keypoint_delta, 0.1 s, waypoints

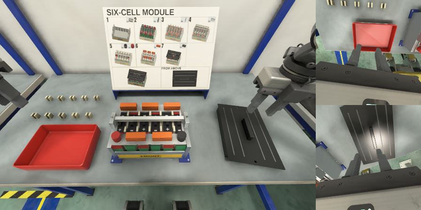R 297 280 228, -1 100 0, 98 1 -21, 40. L -342 213 201, 0 100 0, 99 0 -17, 36. Base. Head 0 49. Camera 431, 0 75 66, 100 0 0

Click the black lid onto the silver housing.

R516518501503501500503500502 L500500500 B500500500 E498499
